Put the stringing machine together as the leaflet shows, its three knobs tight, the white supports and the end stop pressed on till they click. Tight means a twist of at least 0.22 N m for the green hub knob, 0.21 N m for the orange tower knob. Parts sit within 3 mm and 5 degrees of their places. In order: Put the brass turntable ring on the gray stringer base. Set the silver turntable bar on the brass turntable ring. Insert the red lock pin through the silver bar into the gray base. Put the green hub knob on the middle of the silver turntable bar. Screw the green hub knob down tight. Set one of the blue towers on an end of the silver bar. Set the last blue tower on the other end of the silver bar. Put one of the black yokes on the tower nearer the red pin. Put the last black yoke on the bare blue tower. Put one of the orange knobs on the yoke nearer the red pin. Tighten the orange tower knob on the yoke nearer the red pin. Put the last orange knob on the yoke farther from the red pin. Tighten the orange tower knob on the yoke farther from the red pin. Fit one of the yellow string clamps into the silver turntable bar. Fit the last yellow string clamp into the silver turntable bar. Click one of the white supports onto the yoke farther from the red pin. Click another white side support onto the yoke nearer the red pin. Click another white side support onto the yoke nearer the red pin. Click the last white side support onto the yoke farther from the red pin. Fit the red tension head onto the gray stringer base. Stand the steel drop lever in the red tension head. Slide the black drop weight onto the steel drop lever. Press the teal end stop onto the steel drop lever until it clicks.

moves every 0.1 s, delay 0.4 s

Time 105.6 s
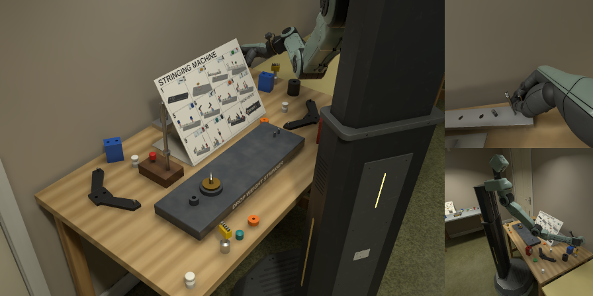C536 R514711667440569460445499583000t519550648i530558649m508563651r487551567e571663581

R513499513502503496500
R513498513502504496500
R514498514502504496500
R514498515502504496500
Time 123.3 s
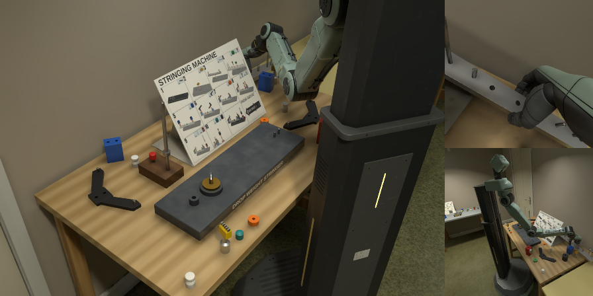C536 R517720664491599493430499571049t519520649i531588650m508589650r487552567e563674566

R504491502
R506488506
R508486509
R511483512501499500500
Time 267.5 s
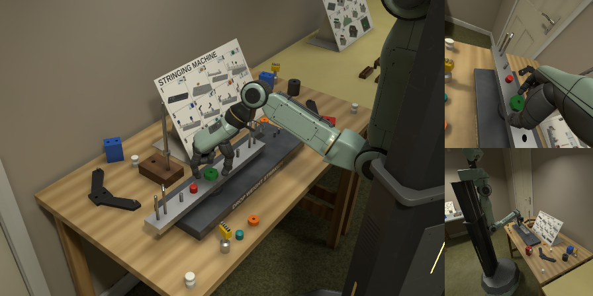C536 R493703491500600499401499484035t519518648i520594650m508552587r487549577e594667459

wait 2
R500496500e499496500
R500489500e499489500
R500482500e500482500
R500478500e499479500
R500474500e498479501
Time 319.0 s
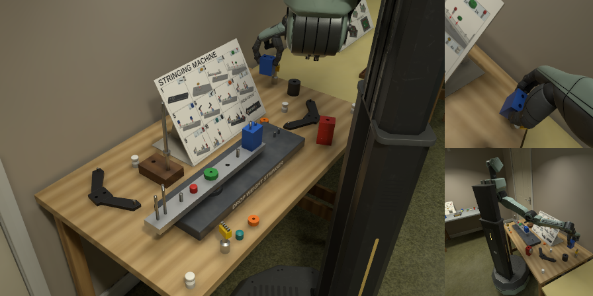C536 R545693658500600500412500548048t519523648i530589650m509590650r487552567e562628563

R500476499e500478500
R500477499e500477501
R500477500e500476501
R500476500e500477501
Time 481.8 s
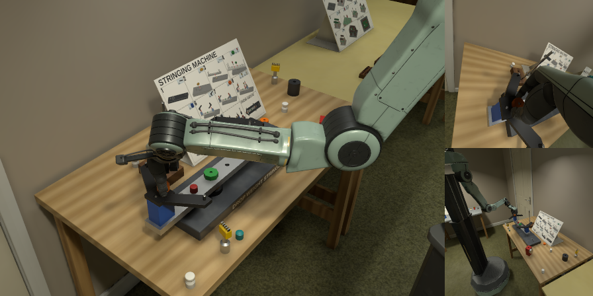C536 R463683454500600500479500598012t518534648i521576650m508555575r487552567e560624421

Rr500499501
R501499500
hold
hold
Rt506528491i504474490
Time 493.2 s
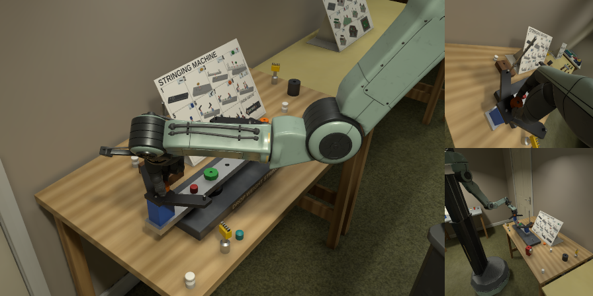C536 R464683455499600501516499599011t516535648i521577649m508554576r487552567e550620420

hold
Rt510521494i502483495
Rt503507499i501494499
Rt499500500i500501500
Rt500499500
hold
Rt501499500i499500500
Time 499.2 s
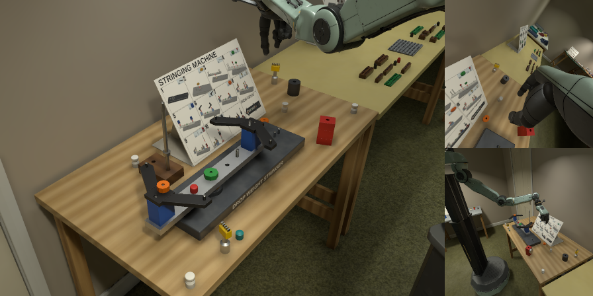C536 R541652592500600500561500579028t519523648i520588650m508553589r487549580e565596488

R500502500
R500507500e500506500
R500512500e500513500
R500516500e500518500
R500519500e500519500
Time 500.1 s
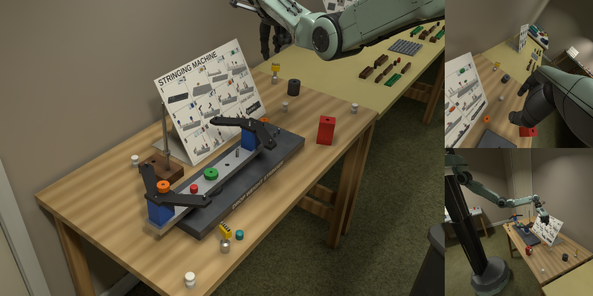C536 R541659592500600501561499579028t519523648i520588650m508553589r487549580e565603488

R500520500e500520500
R500519500e500520500
R500520499e500520500
R500519499e500519500
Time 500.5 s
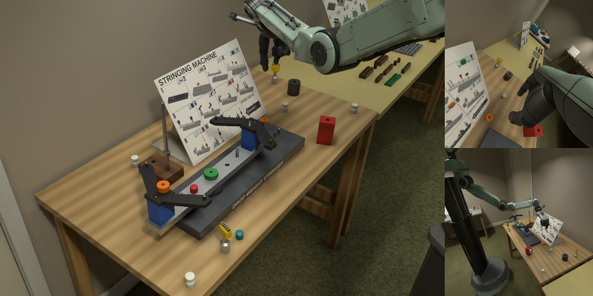C536 R541669592500600501561499579028t519523648i520588650m508553589r487549580e565612488

R500518500e500518500
R500518500e500519501
R500518500e500520500
R500520500e500520500
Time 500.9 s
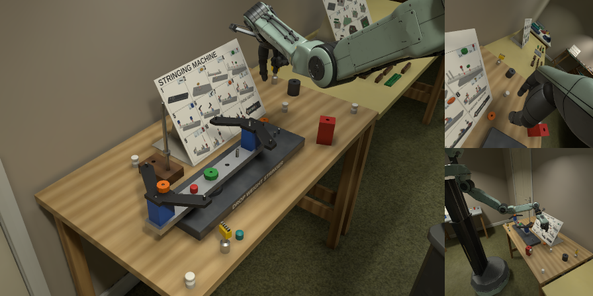C536 R541677591500600501561499579028t519523648i520588650m508553589r487549580e565618488

R500520500e500519500
R500518500e500519500
R500517500e500519500
R500519500e500519500
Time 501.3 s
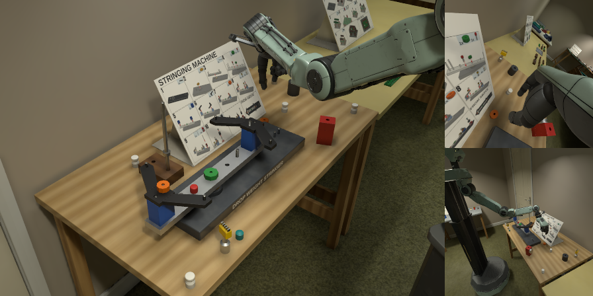C536 R541685592500600501561499579028t519523648i520588650m508553589r487549580e565627488

R500520500e500519500
R500519500e500519500
R500518500e500519500
R500519500e500519500
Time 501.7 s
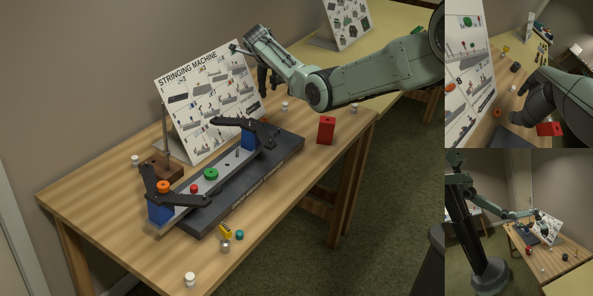C536 R541693592500600501561499579028t519523648i520588650m508553589r487549580e565635488

R500519500e500519500
R500518500e500519500
R500518500e500519500
R500516500e500520500
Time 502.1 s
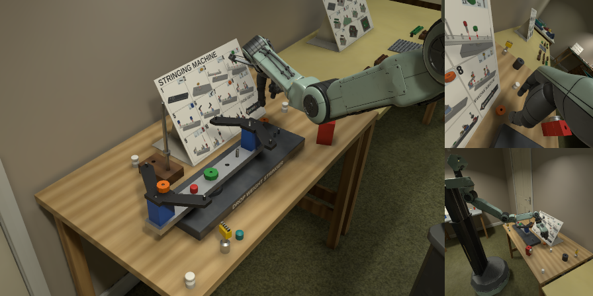C536 R540702592500600501561499579028t519523648i520588650m508553589r487549580e565644488

R500513500e500520500
R500508500e500513500
hold
hold
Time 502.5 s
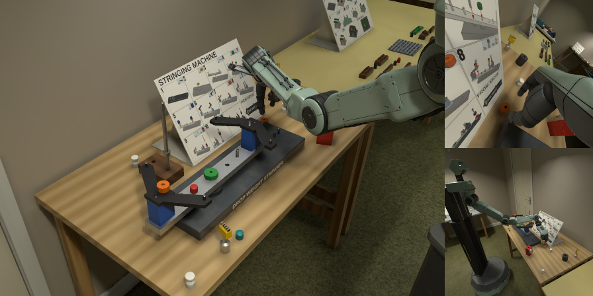C536 R540710592500600501561499579028t519523648i520588650m508553589r487549580e565652488

hold
hold
R500502500t501501500
R500503500t501502500i500499500
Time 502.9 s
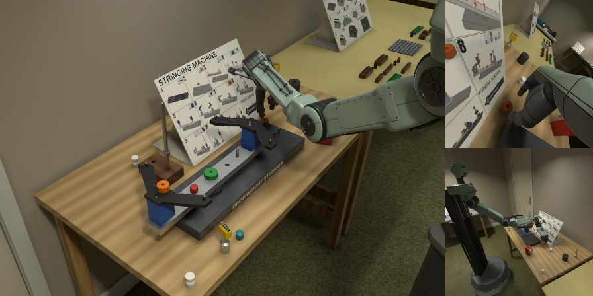C536 R540712592500600501561499579028t519523648i520588650m508553589r487549580e565658488

R499504501500499500500t501510499i501491499m500500498r500500498
R498505501t500502500i500498500m499500500r500499500
R497507501500499500500t500506499i500495499m499500500r500500499
R497510502499499500500t499497501i499503501m500500501r500500501
R497511502500499501500
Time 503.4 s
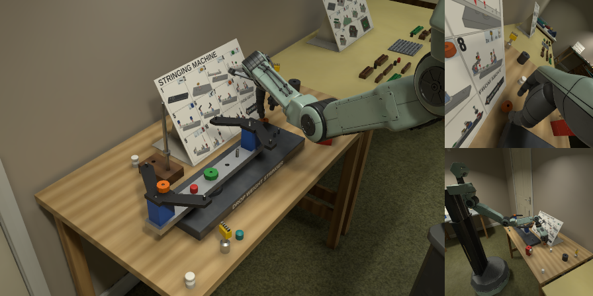C536 R540713592500600501561499579027t519524648i520588650m508553589r487549580e565658488

R498511501500499501500
R499512501500499500500t500498500
R500510501
R500509500
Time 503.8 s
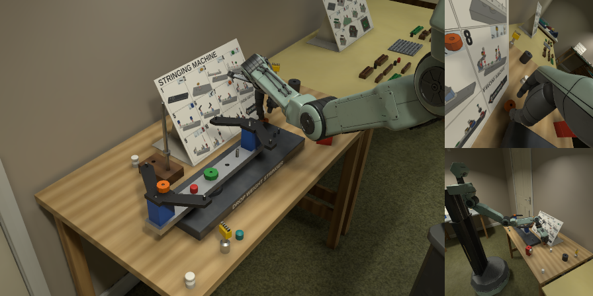C536 R539716592500600500560500580019t520530648i520584649m508553589r487548579e564656489

R500507500
R500504500
R500502500
R501502499
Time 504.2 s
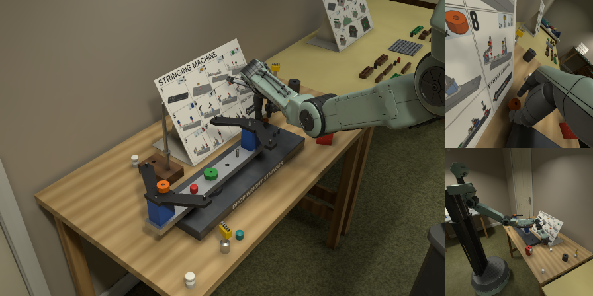C536 R539721593500600500559500581024t519526649i519586650m508553589r487548580e564655489

hold
hold
hold
Rt500504500i500495500
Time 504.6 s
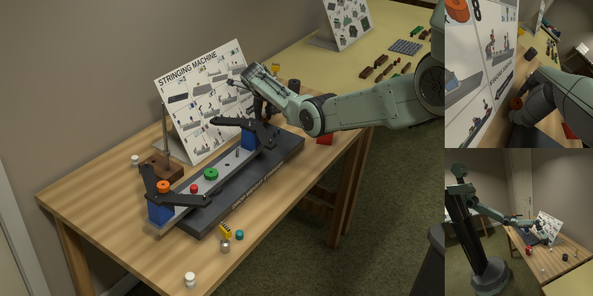C536 R539723593500600500559500581024t519526649i519586650m508553589r487548580e564655490

Rt500508500i501492500
Rt500510500i501489500
Rt500506500i501493500
Rt501503499i501495499
Rt501512497i502487496m500500498r500500497
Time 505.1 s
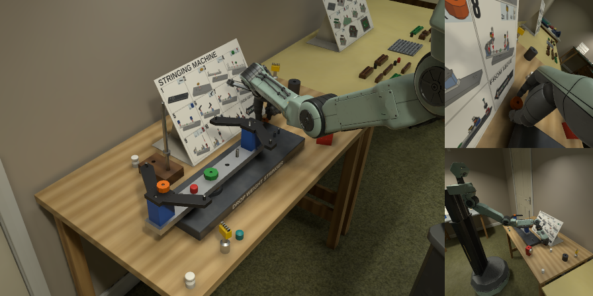C536 R539724593500600500559500581018t519530649i520582650m508553589r487548580e564655489

Rt502521494i503479493m500500496r500500496
Rt502523493i503478492
Rt503525492i504477492m500500496r500500497
Rm500500496r500500497
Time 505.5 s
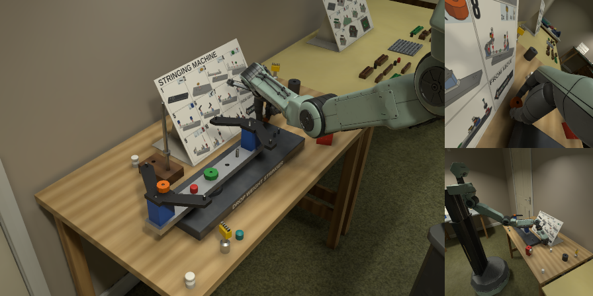C536 R539724593500600500559500581015t519532649i521579651m508553589r487548579e564655489

Rt502517496i502483496m500500496r500500497
Rt502511498i501489498m500500496r500501497
Rm500500496r500501497
Rm500500497r500501497
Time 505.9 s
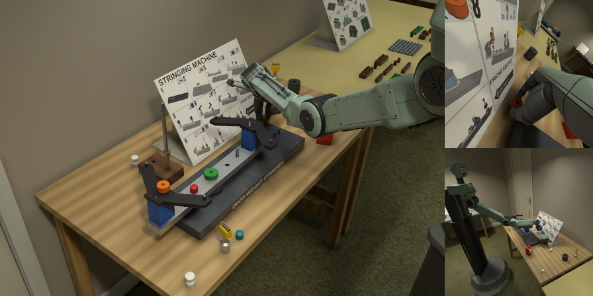C536 R539724593500600500559500581013t519533648i521577650m508553584r487548575e564655489

Rm500500497r500501497
hold
Ri502489497m500501498r500502498
hold
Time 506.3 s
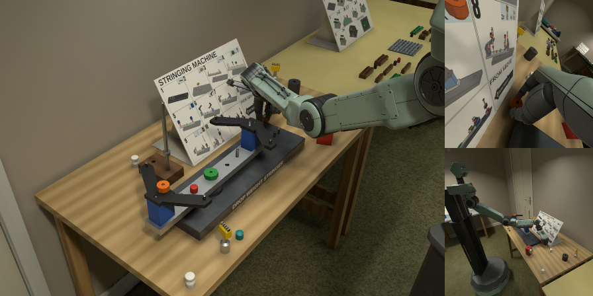C536 R539724593500600500559500581014t519532649i520578651m508553579r487549571e564655489

hold
hold
R500499500
R500495500e500495500
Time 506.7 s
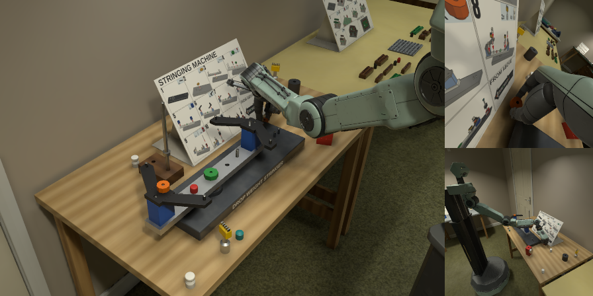C536 R539724593500600500559500581014t519532649i521578651m508554576r487551567e564655489

R500490500e500489500
R500485500e500484500
R500481500e500481500
R500477500e500480500
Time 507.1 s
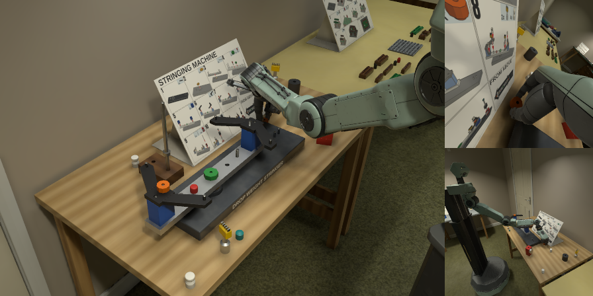C536 R539723593500600500559500581014t519532649i521578651m508554576r487552567e564655489

R500474500e500480499
R500475500e500480499
R500478500e500479500
R500480500e500479500
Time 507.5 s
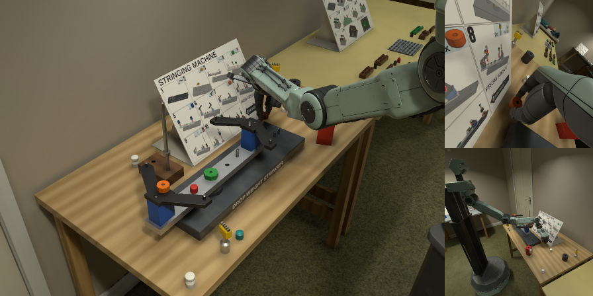C536 R539716593500600500559500581014t519532649i521578651m508554576r487552567e564649489

R500480500e500480500
R500480500e500480500
R500480500e500480500
R500480500e500480500
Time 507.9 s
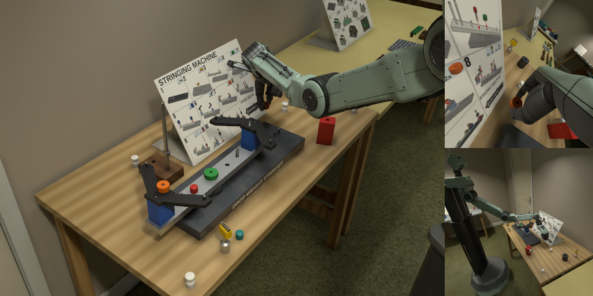C536 R539705593500600500559500581014t519532649i521578651m508554576r487552567e564640489

R500481500e500480500
R500480500e500480500
R500481500e500480500
R500480500e500480500
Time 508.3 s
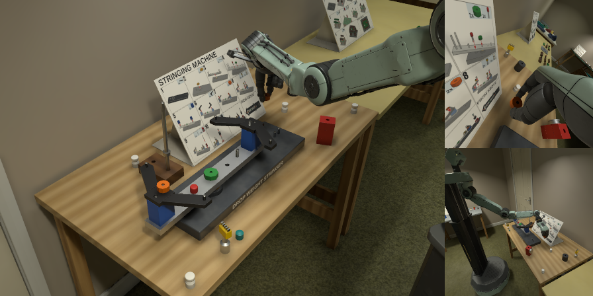C536 R539696593500600500559500581014t519532649i521578651m508554576r487552567e564631489

R500481500t503512497i501489497e500480500
R500481500e500480500
R500480500e500480500
R500480500e500480500
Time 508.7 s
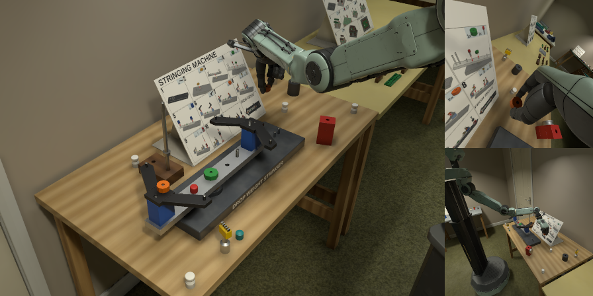C536 R539688593500600500559500581014t519532649i521578651m508554576r487552567e564623489

R500480500e500480500
R500480500e500481500
R500481500e500481500
R500483499e500481500
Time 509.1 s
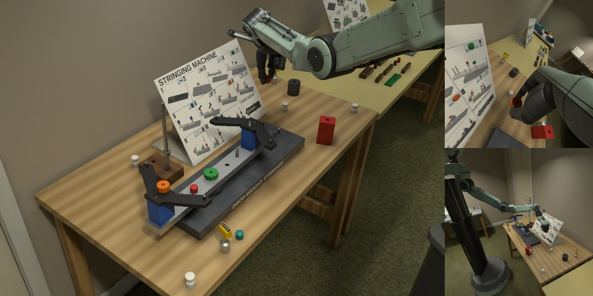C536 R539678593500600500559500581014t521533649i520578651m508554576r487552567e564612489

R500486500e500479500
R500491500e500484501
R500495500e500493500
Rt500511498
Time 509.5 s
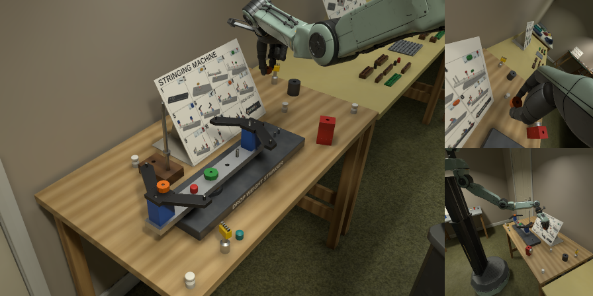C536 R539670593500600500559500581014t521533649i520578651m508554576r487552567e564603489

hold
hold
R500500498500499500500
R500500496500497500500
